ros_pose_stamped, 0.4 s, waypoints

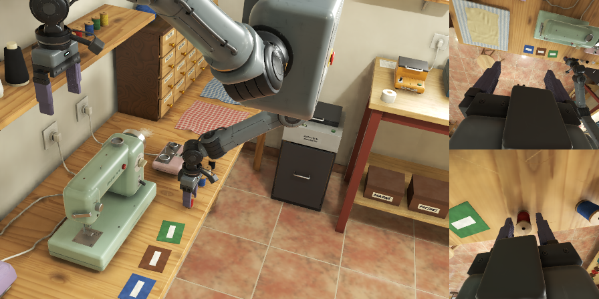R 286 -170 794, 0 0 -100, 0 -100 0, 49. L 436 309 1412, 0 0 -100, 0 -100 0, 94. Base. Camera -129 1089 1940, 19 -80 -57, -95 -30 9
right_pose: {position: {x: 0.2859, y: -0.1705, z: 0.7942}, orientation: {x: -1.000, y: 0.002, z: 0.000, w: 0.002}}
right_gripper: {position: 0.0487}
left_pose: {position: {x: 0.4358, y: 0.3094, z: 1.4119}, orientation: {x: -1.000, y: 0.000, z: 0.000, w: 0.000}}
left_gripper: {position: 0.0940}
base: {forward: 0.0000, left: 0.0000, turn_left: 0.000}

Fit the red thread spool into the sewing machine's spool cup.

right_pose: {position: {x: 0.2858, y: -0.1705, z: 0.7944}, orientation: {x: -1.000, y: 0.000, z: 0.000, w: 0.000}}
right_gripper: {position: 0.0434}
left_pose: {position: {x: 0.4360, y: 0.3095, z: 1.4116}, orientation: {x: -1.000, y: 0.000, z: 0.000, w: 0.000}}
